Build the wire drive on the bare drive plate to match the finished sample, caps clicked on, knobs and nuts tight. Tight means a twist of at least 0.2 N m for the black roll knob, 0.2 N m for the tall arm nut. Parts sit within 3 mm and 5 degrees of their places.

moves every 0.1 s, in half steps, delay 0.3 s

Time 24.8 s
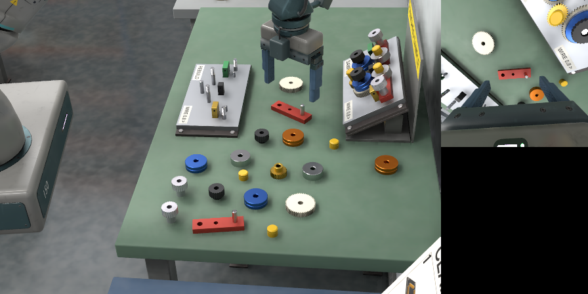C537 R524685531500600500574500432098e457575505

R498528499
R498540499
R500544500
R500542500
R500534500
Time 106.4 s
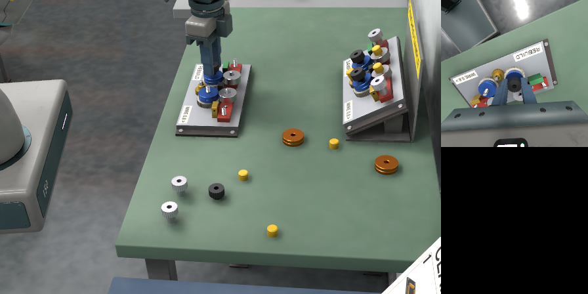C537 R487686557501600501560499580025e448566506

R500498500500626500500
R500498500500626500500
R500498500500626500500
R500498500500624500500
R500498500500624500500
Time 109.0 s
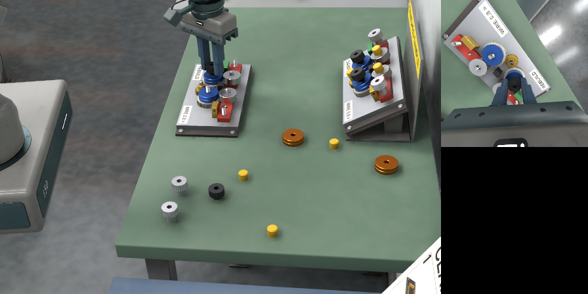C537 R486687557501600500424500565024e421569545

R502498501500448500510
R502498501500400500509
R501498498500376500500
R499500497500374500500
R498500499500374500500
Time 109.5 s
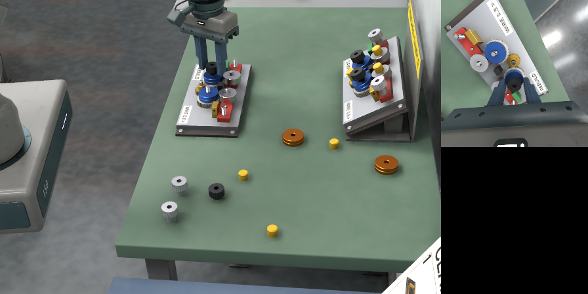C537 R487686557501600500404501527033e423568542

R500500500500374500500
R500500500500374500500
R500500500500376500500
R500500500500376500500
R500500500500374500500
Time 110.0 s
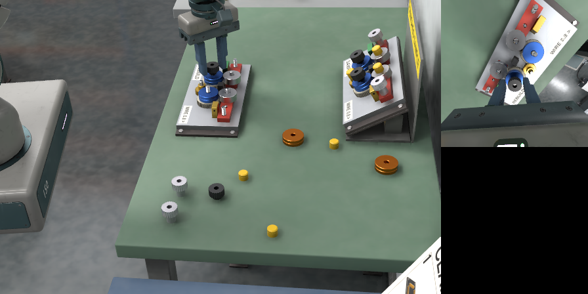C537 R487686557501600501426501433033e429565532

R500500500500374500500
R498500499500376500500
R498500499500376500500
R498500499500376500500
R500500500500374500500
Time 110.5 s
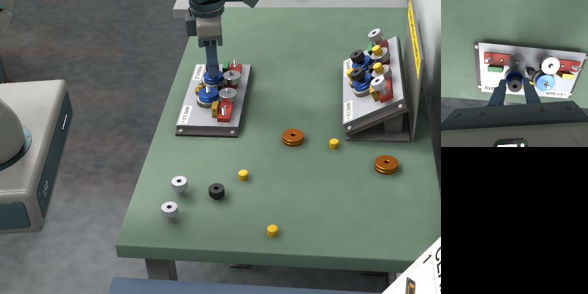C537 R487686557501600501526500404033e436564523

R500500500500374500500
R500500500500376500500
R501500498500376500500
R500500500501376498500
R500500500501374498500
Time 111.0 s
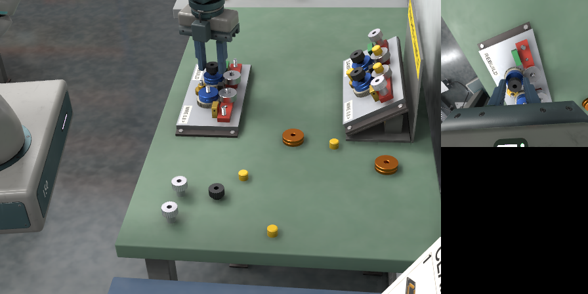C537 R486686557501600501600499491033e442564514

R498500499500374500500
R498500499500376500500
R500500500500376500500e523512470
R500500500500374500500
R500500500500374500500
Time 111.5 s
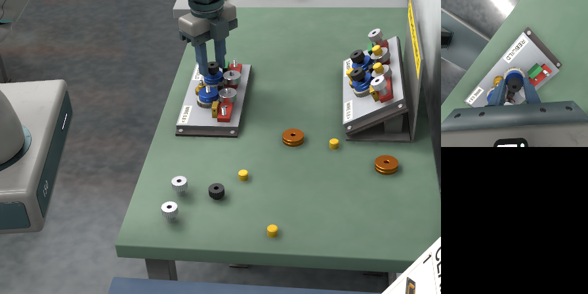C537 R487686557501600501561499579033e448567505

R500500500500384500500
R498500499500424500500
hold
R500500500
hold
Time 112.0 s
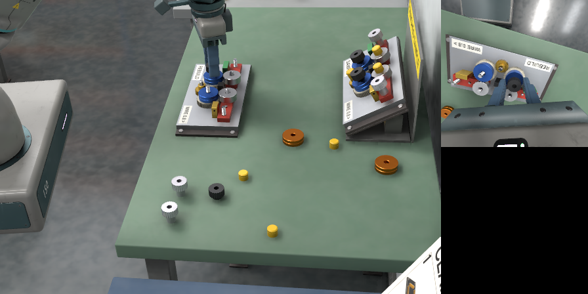C537 R487686557501600501468500595033e454571497

R500500500500508500481
R500500500500550500500
R500500500500594500500
R500500500500620500500
R500500500500626500500
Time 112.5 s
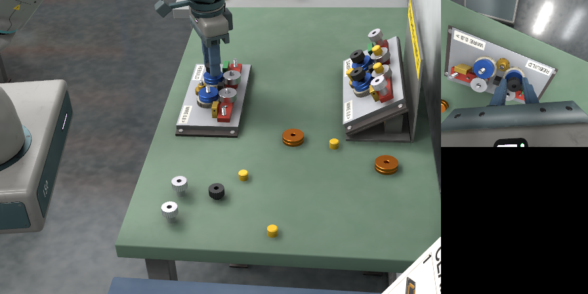C537 R487686557501600500488500599024e454570498

R500500500500626500500
R500500500500626500500
R500500500500624500500
R500500500500624500500
R500500500500626500500
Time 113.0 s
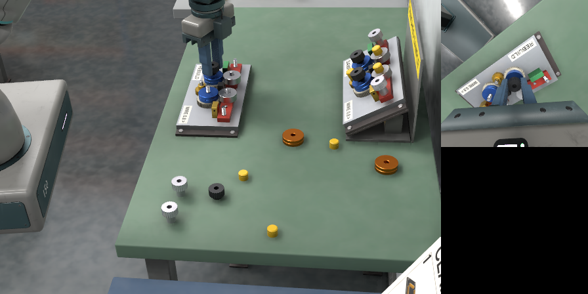C537 R487686557501600501577499564024e447566507

R500500500500626500500
R500500500500626500500
R500498500500624500500
R502498501500624500500
R502498501500624500500
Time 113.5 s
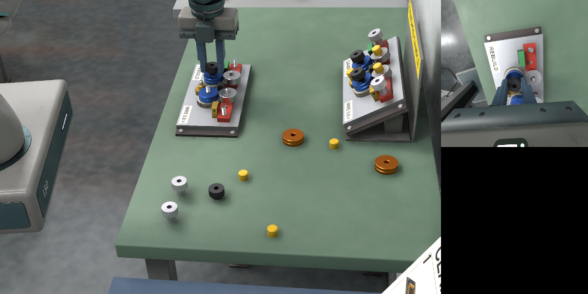C537 R486686557501600501592500460024e441564516

R502498501500626500500
R502498501500626500500
R502498501500626500500
R502498501502626501500
R502498501502624501500
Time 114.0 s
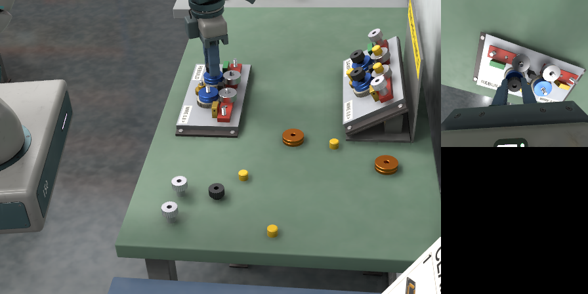C537 R486687557501600500505500400024e434564525

R502498501500624500500
R502498501500626500500
R502498501500626500500
R502498501500624500500
R502498501500624500500
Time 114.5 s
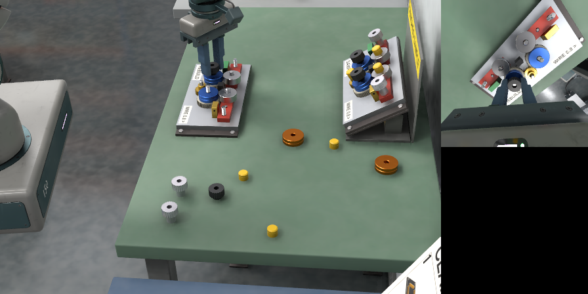C537 R486687557501600501408501461024e429565534

R502498501500626500500
R502498501500618500500e473516541
R502498501500576500500
R502498501500530500500
hold
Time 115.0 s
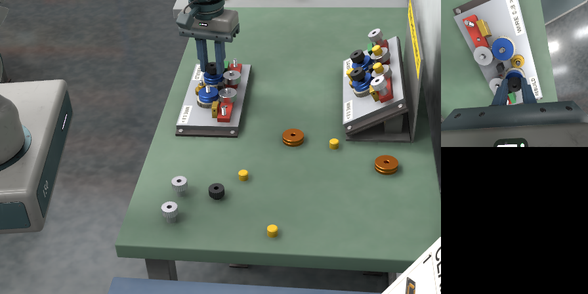C537 R486687557501600501416500554024e422568543

hold
R500500500500500500500
hold
hold
hold
R502498501500448500510
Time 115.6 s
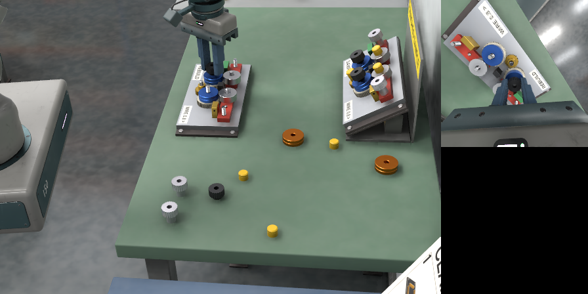C537 R486687557501600501425500566024e421569545

R502498501500400500509
R503498499501376498500
R499500497500374500500
R498500499500374500500
R500500500500374500500
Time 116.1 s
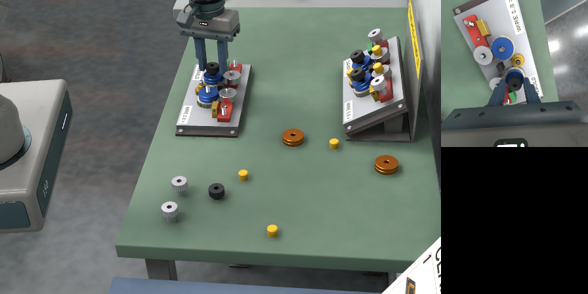C537 R487687557501600501401501516033e425567540

R500500500500374500500
R498500499498376499500
R500500500500376500500
R500500500500376500500
R501500498500374500500
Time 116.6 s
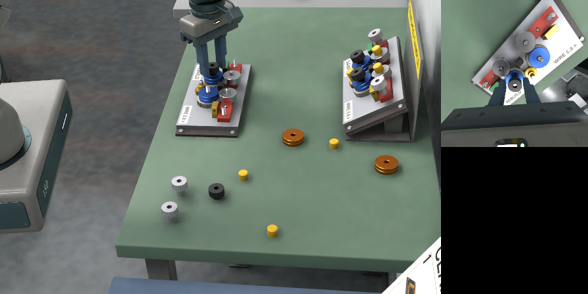C537 R487687557501600501442501419033e431564530

R498500499500374500500
R498500499500376500500
R500500500500376500500
R500500500500374500500
R500500500500374500500
